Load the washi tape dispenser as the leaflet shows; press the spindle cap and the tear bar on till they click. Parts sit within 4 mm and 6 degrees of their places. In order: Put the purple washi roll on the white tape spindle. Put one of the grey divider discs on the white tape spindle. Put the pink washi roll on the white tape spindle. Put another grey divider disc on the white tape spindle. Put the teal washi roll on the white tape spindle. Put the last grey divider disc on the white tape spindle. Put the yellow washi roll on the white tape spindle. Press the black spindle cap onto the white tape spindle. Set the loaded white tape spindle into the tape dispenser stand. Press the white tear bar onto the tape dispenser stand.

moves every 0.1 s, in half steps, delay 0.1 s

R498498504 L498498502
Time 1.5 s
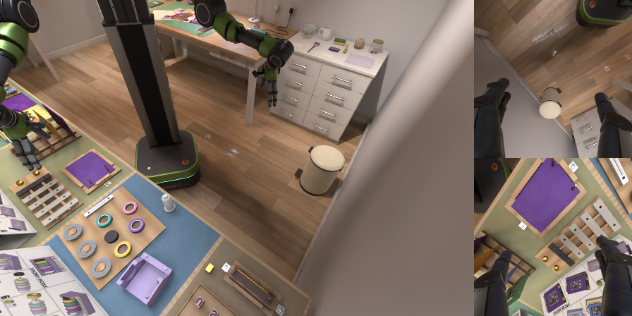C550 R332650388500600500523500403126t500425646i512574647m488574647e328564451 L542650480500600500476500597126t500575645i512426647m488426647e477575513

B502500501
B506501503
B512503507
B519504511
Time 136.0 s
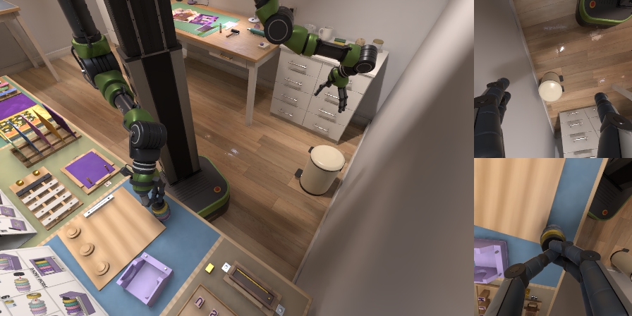C550 R438662345500600500529500596000t500500643i512503645m488503645e391595430 L613650469500600500442500582126t500575645i512426647m488426647e541575475

R500498502504486510500t500458504i500538503m500538503
R502498500503482514500t500463500i500532500m500533500
R502498500503478518500i500522498m500521498
R504498500503474520500t500490499
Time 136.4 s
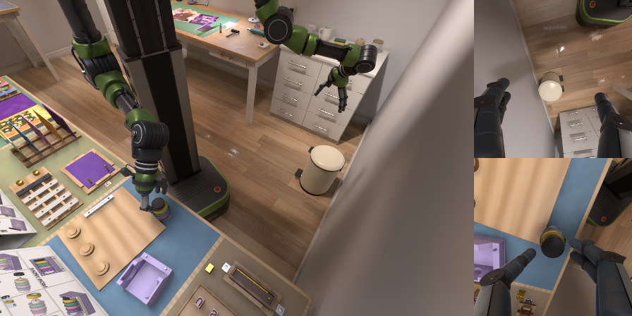C550 R438661345494600501521500598061t500460647i512537648m488538648e392595429 L613650469500600500442500582126t500575645i512426647m488426647e541575476

R502500502501474522500m500504499
R502502502501474522500i500502500
R504504502499474522500
R504508502499474524500
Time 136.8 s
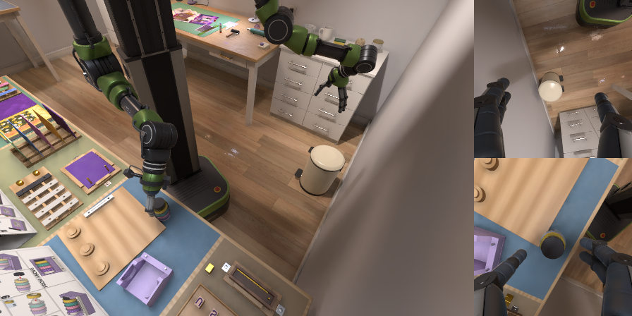C550 R439661345481598501506501600082t500450646i512549647m488549646e394595427 L613650469500600500442500582126t500575645i512426647m488426647e541575476

R504510504497476524500
R504512502495476524500
R504514502493476524500
R504516504493476524500
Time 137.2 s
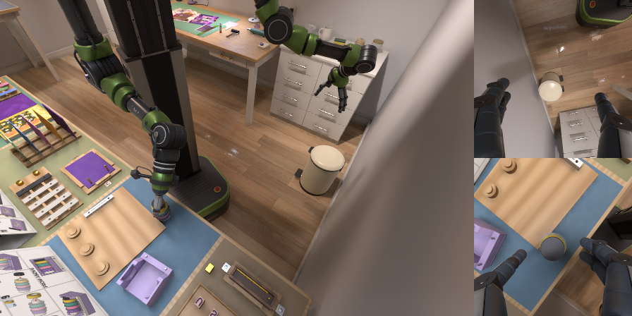C550 R440663345467594495490502600082t500450646i512549647m488549646e395595425 L613650469500600500442500582126t500575645i512426647m488426647e541575476

R502516504491476524500
R502516506491476524500
R500518506489478524500
R500520504487478521500
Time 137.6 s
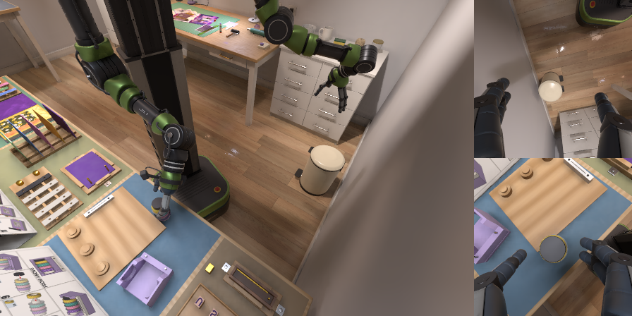C550 R440665346454588485475504597082t500450646i512549647m488549646e396595425 L613650469500600500442500582126t500575645i512426647m488426647e541575476

R500520504487478521500
R498522506485476521500
R498522506485478521500
R496522506483478519500
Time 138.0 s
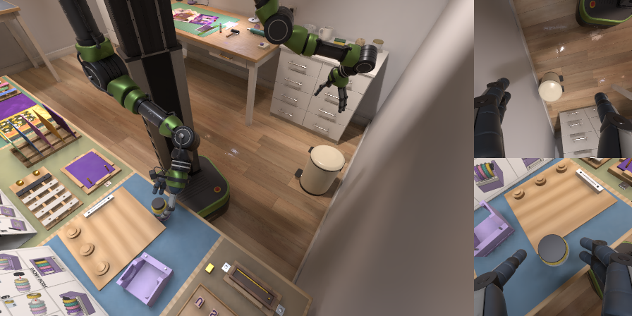C550 R441669346446579471461507592082t500450646i512549647m488549646e397595424 L613650469500600500442500582126t500575645i512426647m488426647e541575476

R496520504483478519500
R496520504481476519500
R496520504481476519500
R496520504479478517500
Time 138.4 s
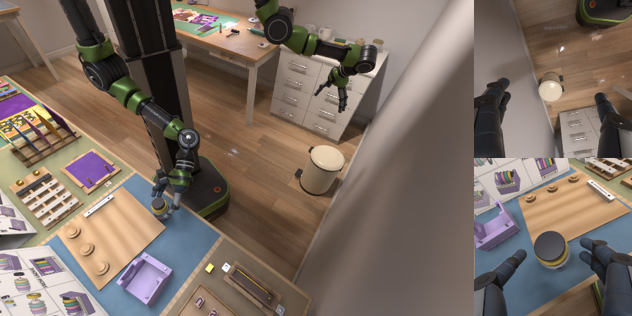C550 R440672346442568455448511585082t500450646i512549647m488549646e398595424 L613650469500600500442500582126t500575645i512426647m488426647e541575476

R496518504479478517500
R496516502479478515500
R496516502479476515500
R496514504479476515500
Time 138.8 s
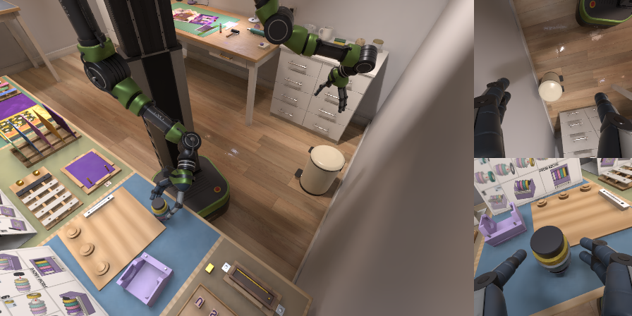C550 R440675347442555440436515575082t500450646i512549647m488549646e399595424 L613650469500600500442500582126t500575645i512426647m488426647e541575476

R496514504479478515500
R496510504479478513500
R496508502477480513500
R496506502479482511500
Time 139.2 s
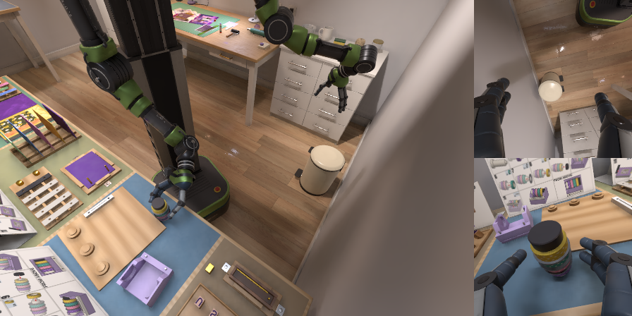C550 R440677347447541426424517563082t500450646i512549647m488549646e402595423 L613650469500600500442500582126t500575645i512426647m488426647e541575476

R498504502484484509500
R498504502490488506500
R496502502494492504500
hold
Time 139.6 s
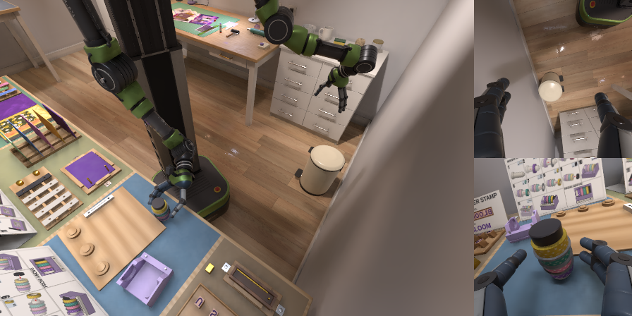C550 R440678347453529417417518553082t500450646i512549647m488549646e406594421 L613650469500600500442500582126t500575645i512426647m488426647e541575476

hold
hold
R498498500
R496498498
hold
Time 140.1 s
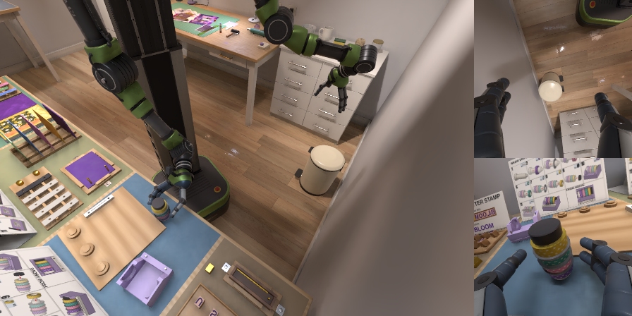C550 R440678347454528416416518552082t500450646i512549647m488549646e407594421 L613650469500600500442500582126t500575645i512426647m488426647e541575476

hold
hold
Rt500510500i500491500
Rt500513500i500490500
Rt500513500i500491500
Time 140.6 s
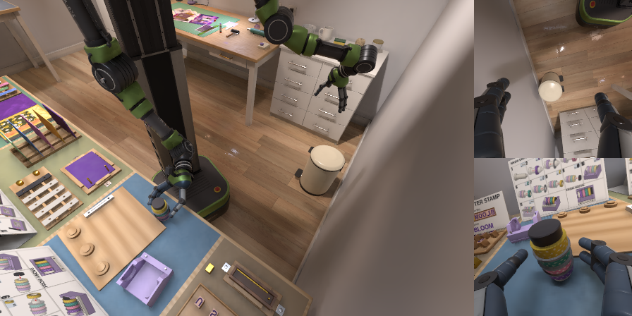C550 R440678347454528416416518552075t500455646i512545647m488549646e406594421 L613650469500600500442500582126t500575645i512426647m488426647e541575476

Rt500510500i500492500
Rt500509500i500493500
Rt500509500i500493500
Rt500509500i500493500
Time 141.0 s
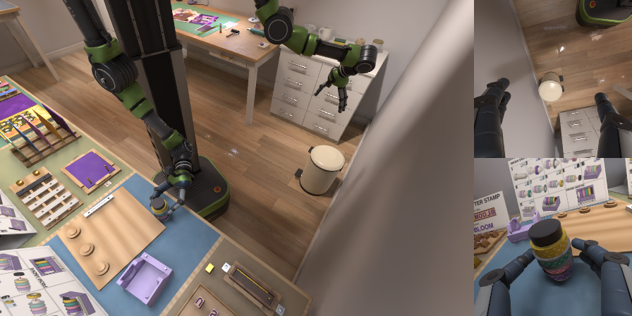C550 R440678347454528416416518552057t500468646i512535647m488549646e406594421 L613650469500600500442500582126t500575645i512426647m488426647e541575476

Rt500509499i500494500
Rt500509499i500494500
Rt500509499i500494500
Rt500509499i500493500
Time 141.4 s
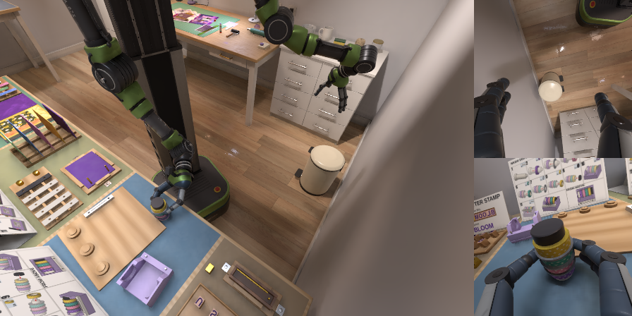C550 R440678347454528416416518552049t500474646i512534648m488549646e406594421 L613650469500600500442500582126t500575645i512426647m488426647e541575476

Rt500510498
Rt500511497
Rt500512497
Rt500512496
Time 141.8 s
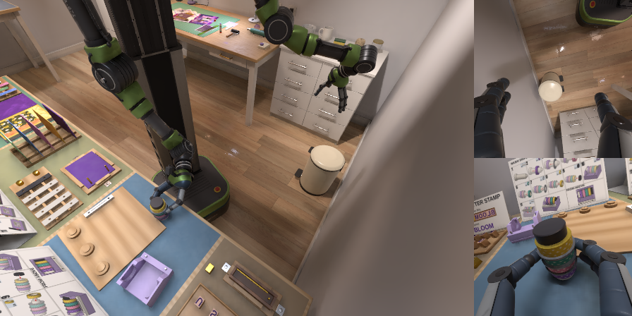C550 R440678347454528416416518552047t500477646i512536648m488549646e406594421 L613650469500600500442500582126t500575645i512426647m488426647e541575476

hold
Rt500501500
hold
R498500500t500498501
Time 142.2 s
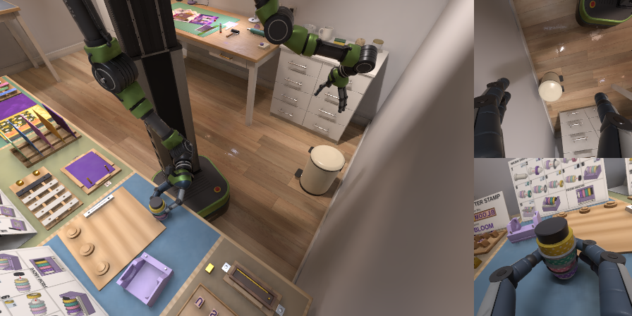C550 R440678347454528416416518552044t500480645i512534648m488549646e406594421 L613650469500600500442500582126t500575645i512426647m488426647e541575475

hold
Rt500503499
Rt500505498
Rt500507497
